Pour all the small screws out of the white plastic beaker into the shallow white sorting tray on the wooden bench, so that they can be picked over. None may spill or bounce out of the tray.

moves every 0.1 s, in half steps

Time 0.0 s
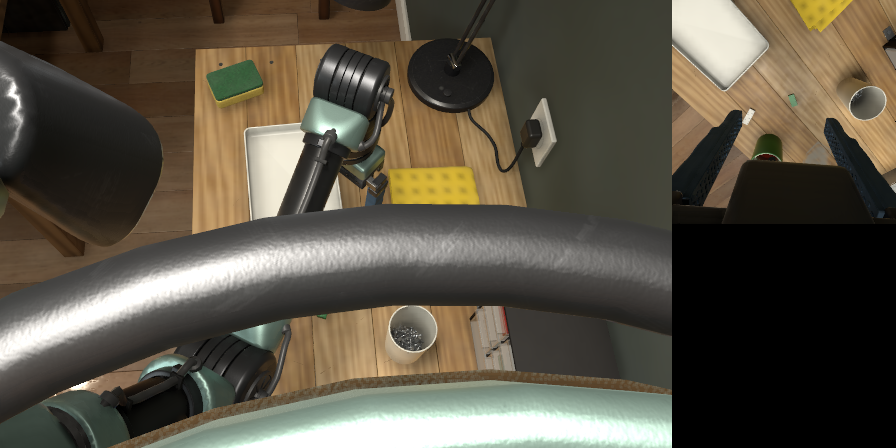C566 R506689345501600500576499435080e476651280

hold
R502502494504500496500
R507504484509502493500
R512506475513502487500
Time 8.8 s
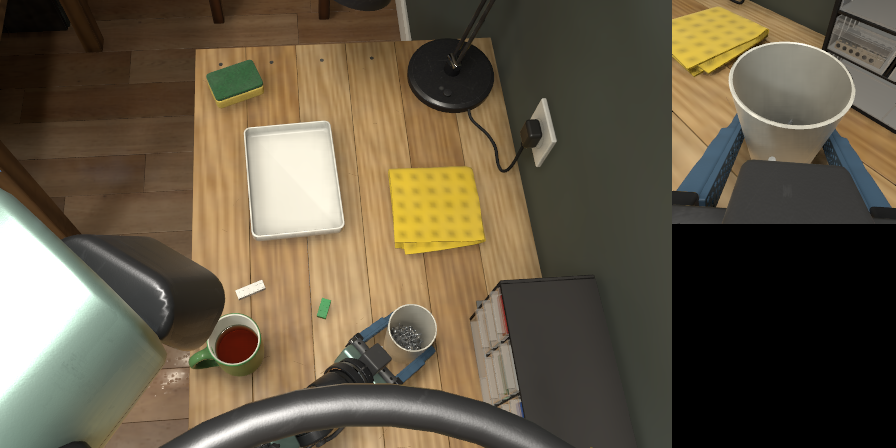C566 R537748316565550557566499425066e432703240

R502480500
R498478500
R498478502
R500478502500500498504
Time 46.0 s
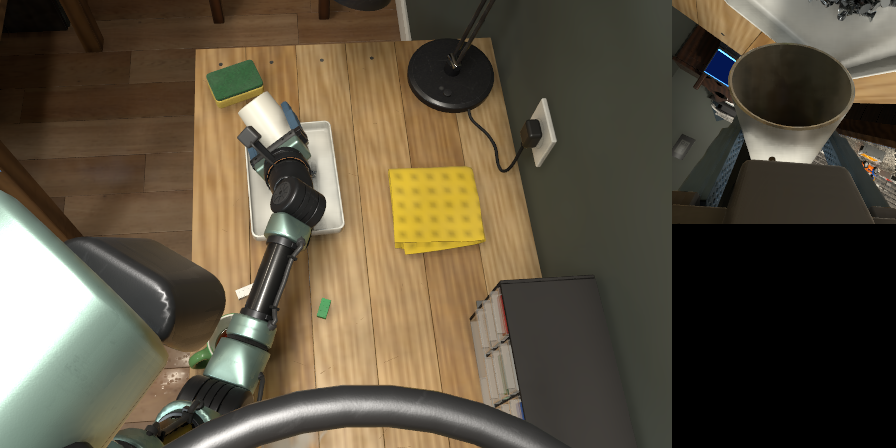C566 R475731403476550583422541453065e467700278

R502498496477500480500
R502498494477500480500
R502496494477500478500
R502498494475500478500
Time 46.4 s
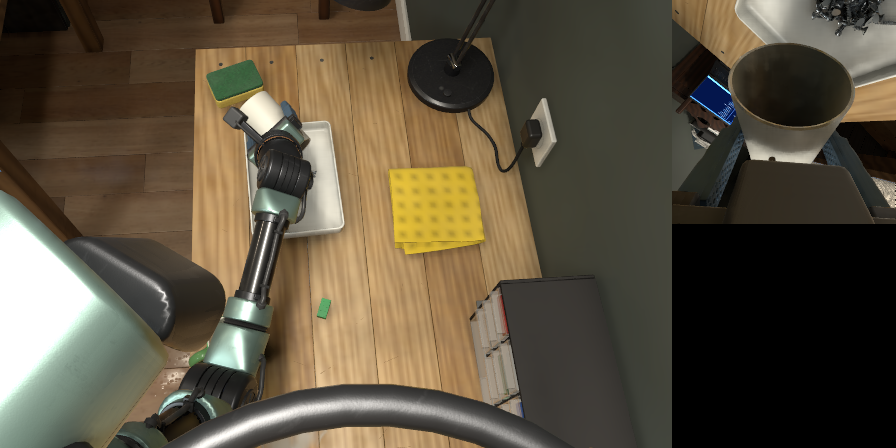C566 R476731402485566573428544446065e469698282

R504498494475500478500
R504498494475500478500
R507498492477500478500
R507500490477500478500
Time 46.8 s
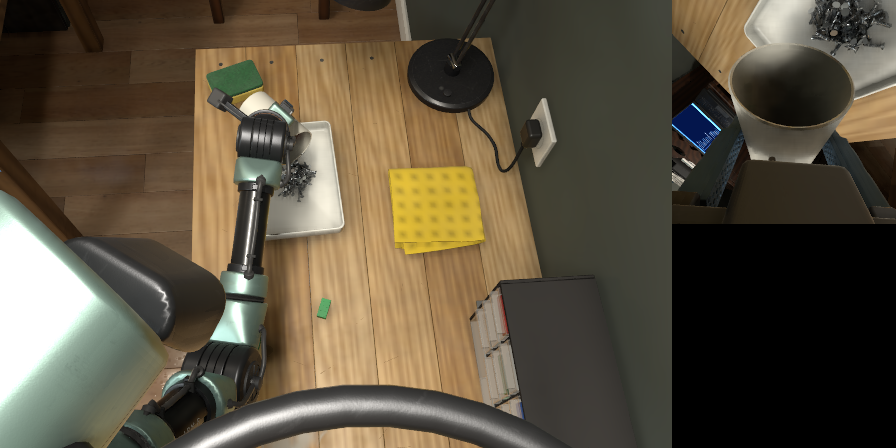C566 R477730400498580560436545438065e470694288

R509500491475500478500
R509498491475500480500
R509498491477500480500
R507500490479500481500
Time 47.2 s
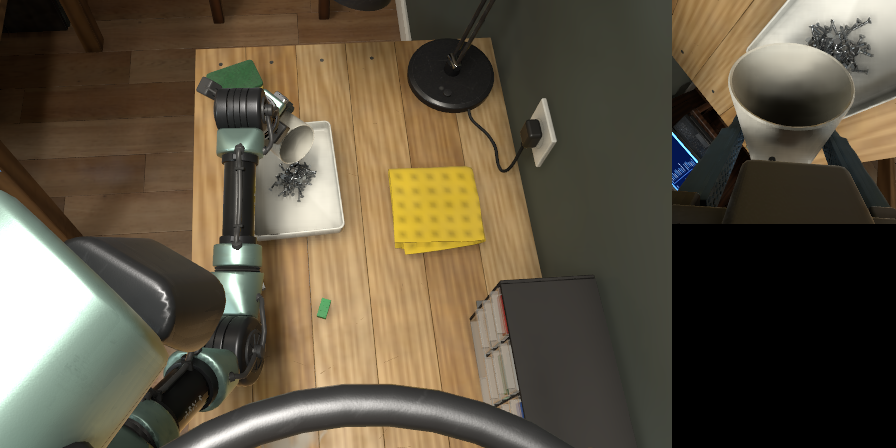C566 R479730398511589544443542430065e471689296

R507500490481500481500
R505498490481500483500
R505498490481500483500
R505498490483500485500
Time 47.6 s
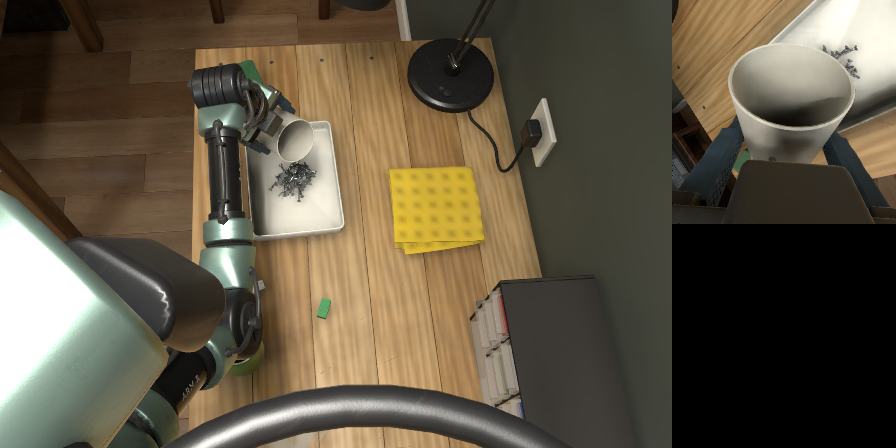C566 R480730396524592531448539424065e470684302

R507498490485500487500
R507498492487500487500
R507498492489500489500
R505498492491500491500
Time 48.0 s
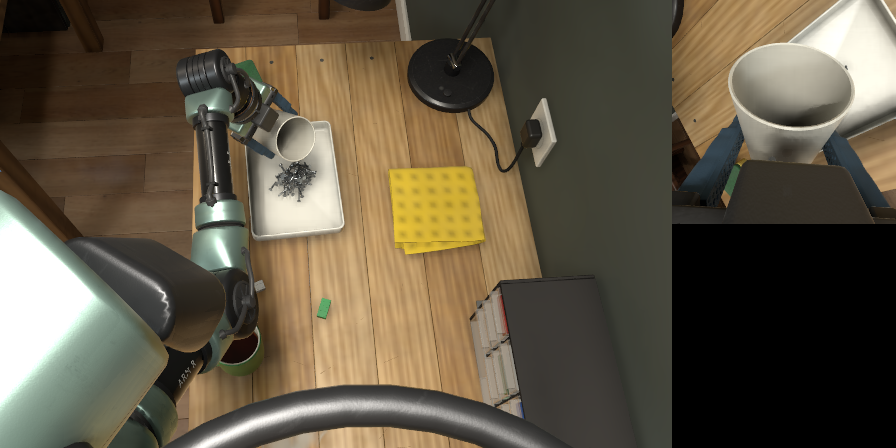C566 R482730394533592521452536420065e468680306

R502500494494500496500
hold
hold
R500498498
R502498496500498498500
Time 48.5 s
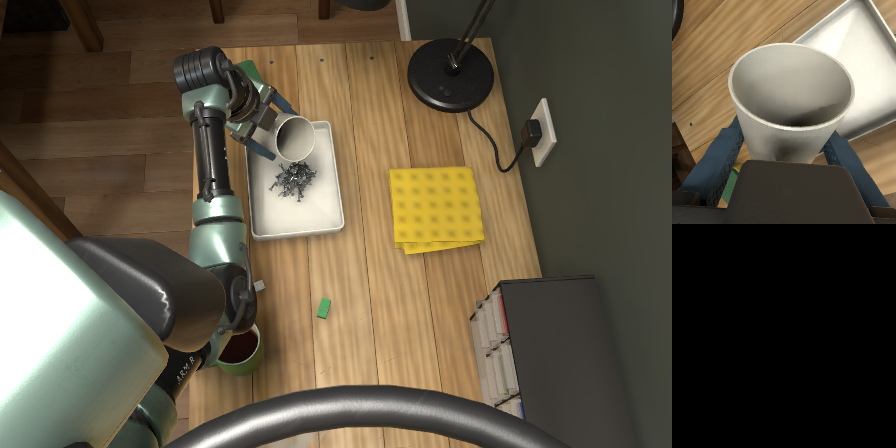C566 R482730393535592519453535419065e468680306

R505498492
R507496490498498498500
R509496489498498498500e513504491
R511494487498496498500
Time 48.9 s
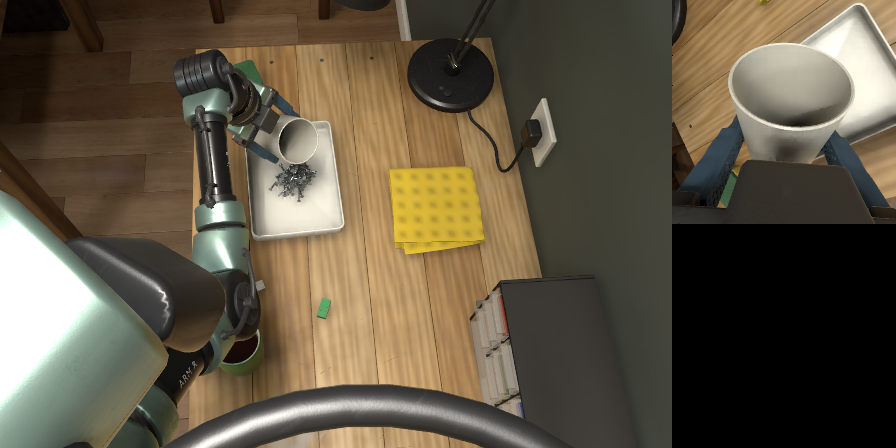C566 R484729391536591519455535418065e470681305

R515494481498496496500
R517494479498494494500
R520494477498494494500
R522492473498492494500
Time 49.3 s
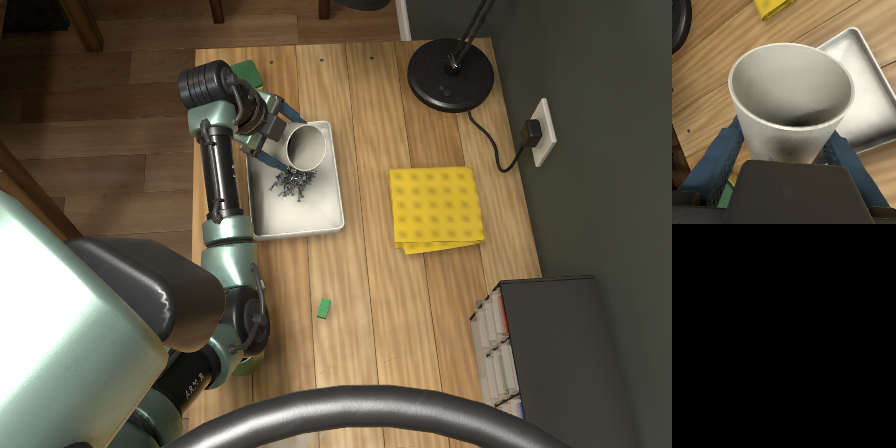C566 R487727387539590520460536416065e472684300

R524494470497490492500
R528494468497490490500
R530494464497488488500
R531494462495486486500
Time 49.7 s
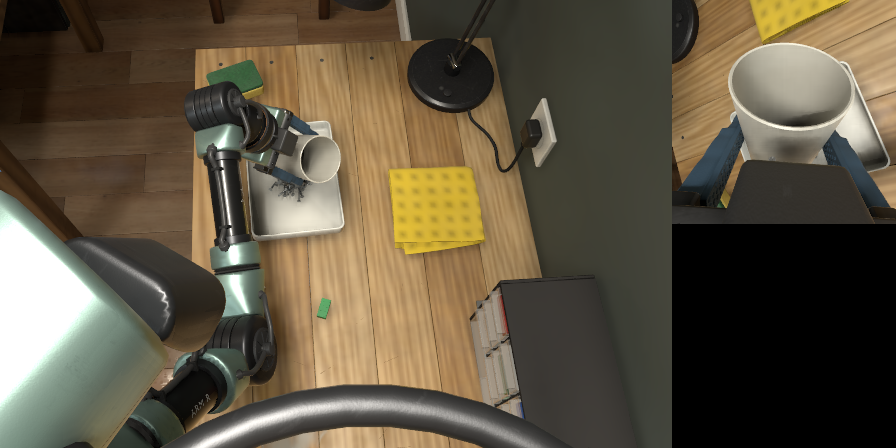C566 R493726379544587522470537412065e474689293

R533494458495486486500
R537492454495484484500
R537494454495482484500e505524448
R537496454493480482500
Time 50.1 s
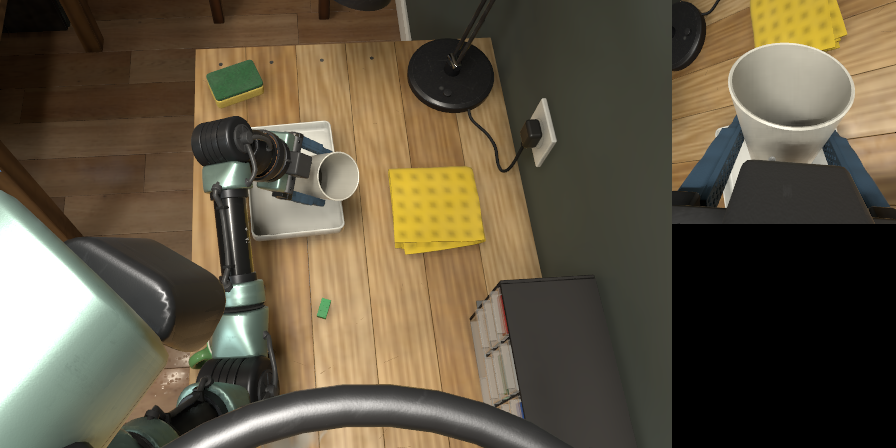C566 R501724370551583525486536408065e475695282

R539496451493480480500
R542494449493478480500
R540496449493478480500
R538498448493478480500
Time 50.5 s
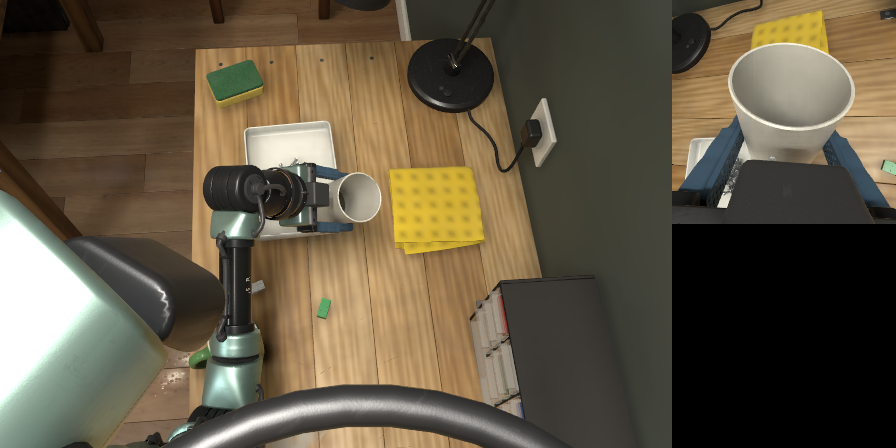C566 R509723360557576530505533406065e470702268

R537498450493476478500
R537496450493476478500
R535496450493478478500
R533500450493478478500
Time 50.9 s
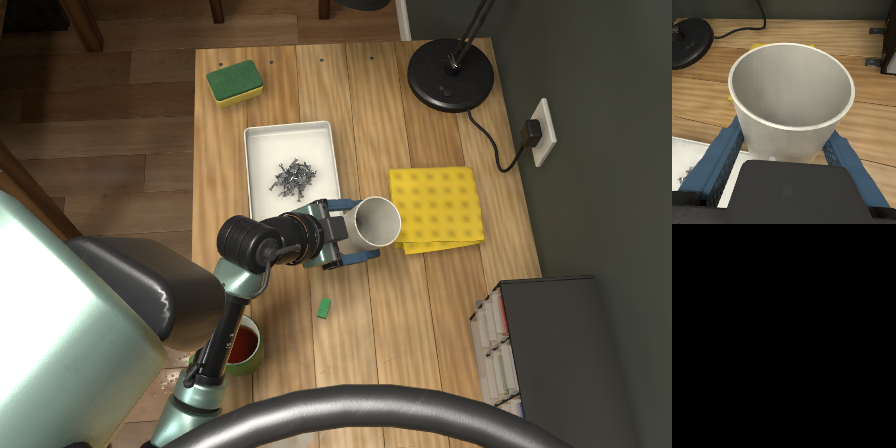C566 R518723347563567538529525408065e450706258

R533502450491476477500
R535504452491478477500
R531508454493480480500
R527510454495480482500
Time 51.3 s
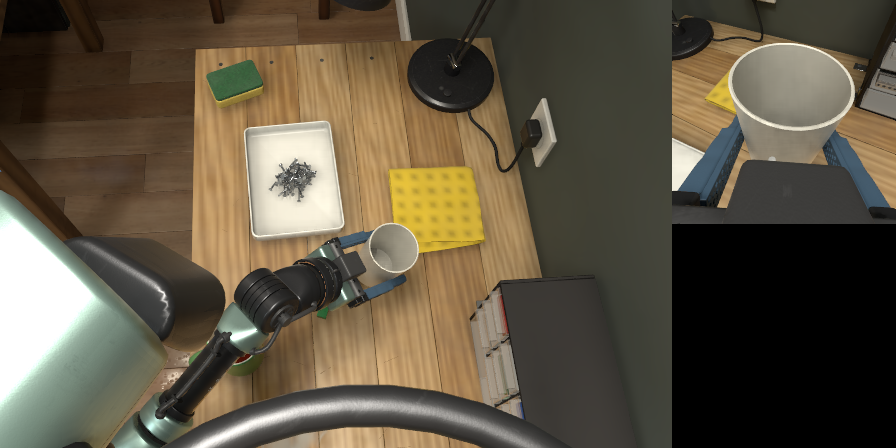C566 R526724337566559546548514413065e433705254

R525510458495482482500
R525510462495484484500
R522512465495486486500
R518514467497486488500
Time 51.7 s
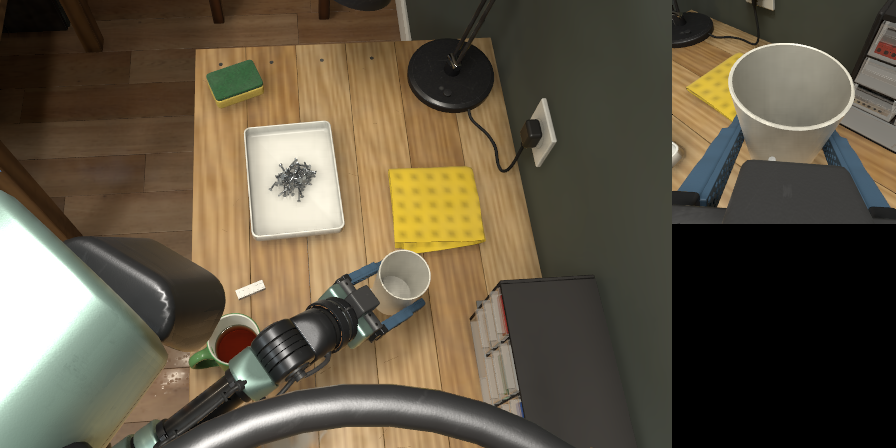C566 R531725329567553552558506419065e428704250

R516516469497490492500
R514516473496492494500
R512516477498494494500
R512518477
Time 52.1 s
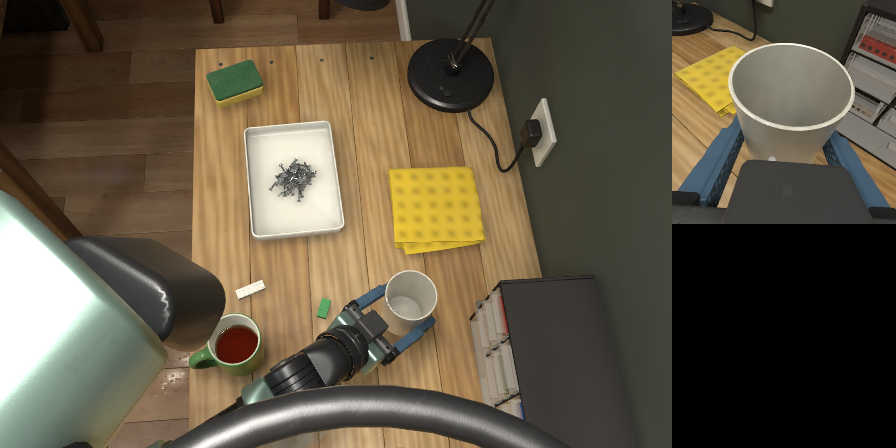C566 R534729322566549556565500424065e428703247

R509524481
R507526482
R505526484
R505526488
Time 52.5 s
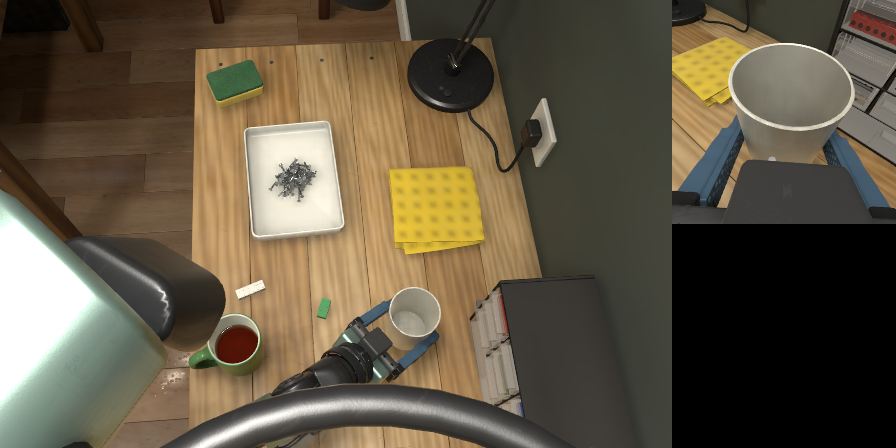C566 R536735318566549557565500424065e428703245

R503526492
R505526492e500500502
R502528494
R502526496
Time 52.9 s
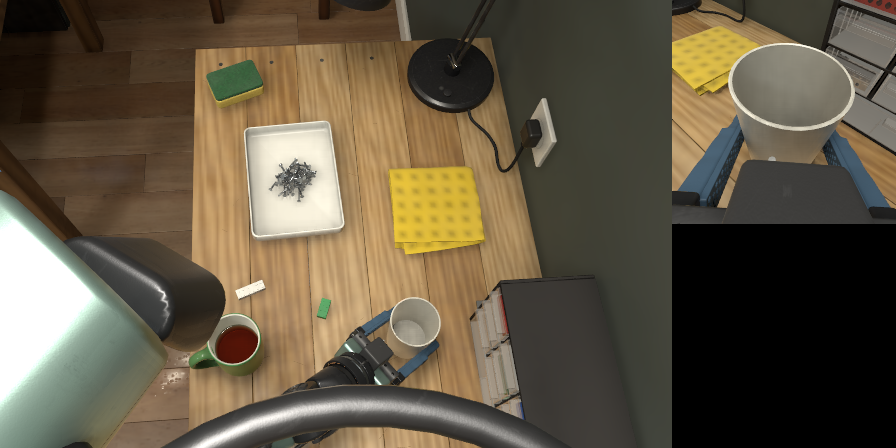C566 R537741316566549557565500424065e428703245

R500524498
R500524498
R500520498
R500516500500498500500
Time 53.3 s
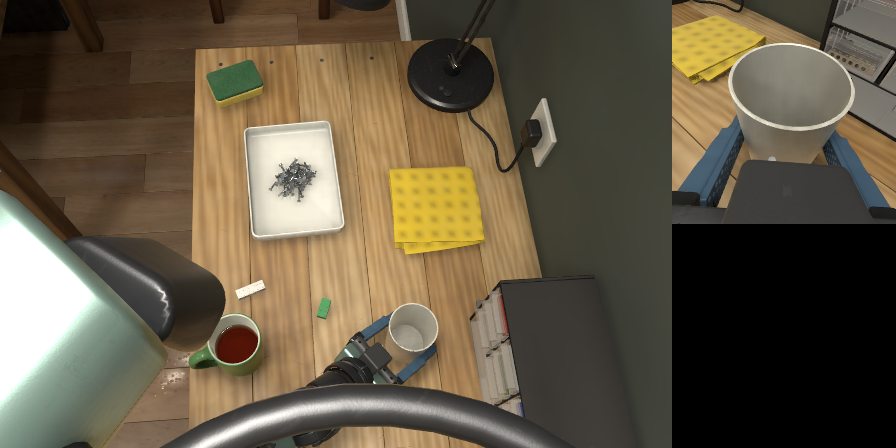C566 R537746316566549557565500424065e429703245

R500510500
R500508500
R500506500
R498504500
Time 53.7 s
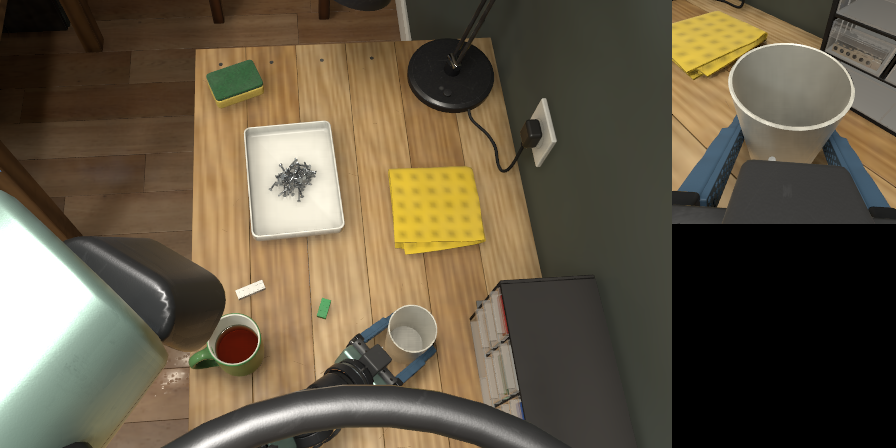C566 R537748316566549557566500425065e429704244

hold
R500502500
hold
hold
R500500500500500500515
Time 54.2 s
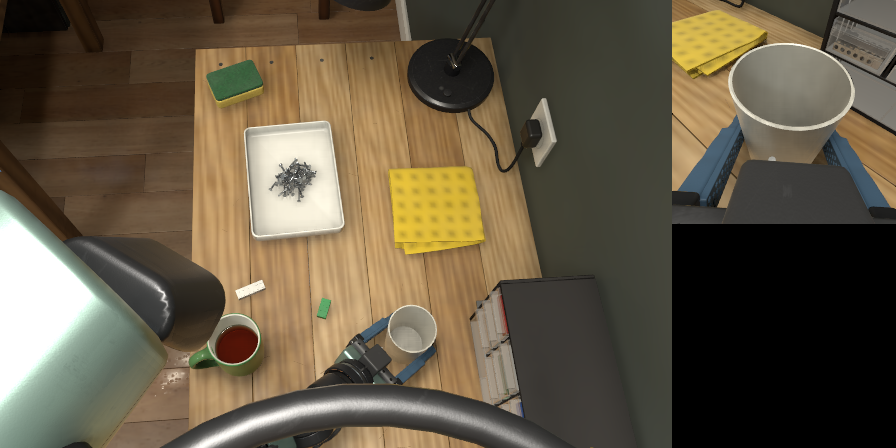C566 R537748316566549557566500425065e429704244

hold
hold
hold
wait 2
R498500498
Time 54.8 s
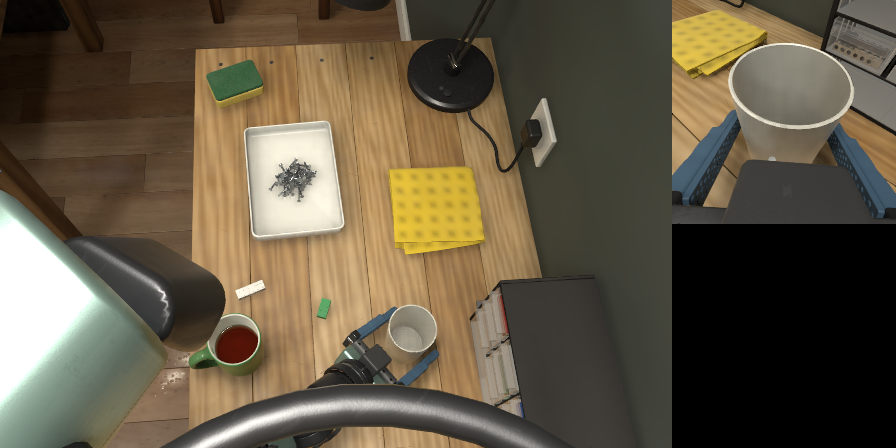C566 R537748316566549557566500425080e429704244

R491494491
R483486485
R477480478
R476476476
